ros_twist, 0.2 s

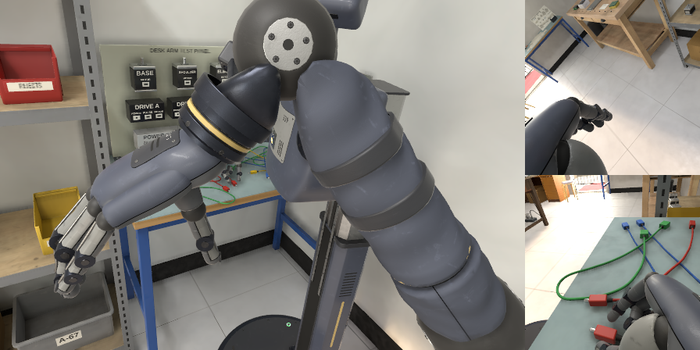R 147 -444 23, -19 64 -74, 96 28 0, 14, tips 15 27 124, 15 67 126, 6 44 74, -10 40 66, -21 39 59. L 389 470 441, 0 0 -100, -100 0 0, 96, tips 15 12 123, 21 -106 124, 4 -106 125, -13 -107 122, -28 -104 102. Base. Camera 360 731 666, -24 -86 -46, -97 22 9

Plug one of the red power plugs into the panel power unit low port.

right_twist: {linear: {x: 0.004, y: 0.007, z: -0.047}, angular: {x: 0.00, y: 0.00, z: 0.00}}
right_gripper: {position: 0.013}
right_thumb: {thumb_x: 0.000, thumb_y: 0.000, thumb_z: 0.000}
right_index: {index_x: 0.000, index_y: 0.000, index_z: 0.000}
right_middle: {middle_x: 0.000, middle_y: 0.000, middle_z: 0.000}
right_ring: {ring_x: 0.000, ring_y: 0.000, ring_z: 0.000}
right_little: {little_x: 0.000, little_y: 0.000, little_z: 0.000}
left_twist: {linear: {x: 0.000, y: 0.000, z: 0.000}, angular: {x: 0.00, y: 0.00, z: 0.00}}
left_gripper: {position: 0.096}
left_thumb: {thumb_x: 0.000, thumb_y: 0.000, thumb_z: 0.000}
left_index: {index_x: 0.000, index_y: 0.000, index_z: 0.000}
left_middle: {middle_x: 0.000, middle_y: 0.000, middle_z: 0.000}
left_ring: {ring_x: 0.000, ring_y: 0.000, ring_z: 0.000}
left_little: {little_x: 0.000, little_y: 0.000, little_z: 0.000}
cmd_vel: {linear: {x: 0.000, y: 0.000}, angular: {z: 0.00}}
